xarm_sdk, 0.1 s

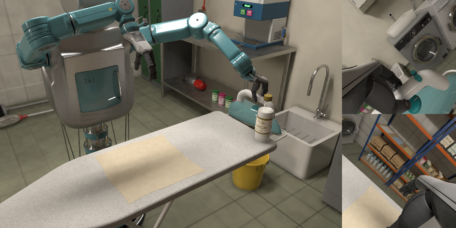R 470 51 1207, 0 0 -100, 100 0 0, 96, tips 15 -12 123, 21 106 124, 4 106 125. L 538 600 988, 0 9 -100, -2 -100 -9, 22, tips 16 -27 124, 21 -63 125, 5 -64 125. Camera 1356 -431 1564, -74 49 -46, 56 83 0
right.set_servo_cartesian([470.5, 51.0, 1206.8, -180.0, 0.0, 90.0])
right.set_gripper_position(850)
right.move_thumb(15.0, -12.0, 123.1)
right.move_index(21.2, 105.6, 124.3)
right.move_middle(4.0, 106.3, 125.3)
left.set_servo_cartesian([538.2, 600.1, 988.4, -174.8, -0.1, -1.3])
left.set_gripper_position(195)
left.move_thumb(16.2, -26.5, 124.3)
left.move_index(20.8, -63.4, 125.3)
left.move_middle(4.7, -63.6, 125.1)

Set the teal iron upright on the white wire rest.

right.set_servo_cartesian([470.1, 50.5, 1206.9, -180.0, 0.0, 89.9])
left.set_servo_cartesian([537.3, 599.8, 986.3, -174.9, 0.0, -1.3])
left.set_gripper_position(75)
left.move_thumb(16.1, -25.6, 124.3)
left.move_index(20.8, -62.4, 125.3)
left.move_middle(4.7, -62.6, 125.1)
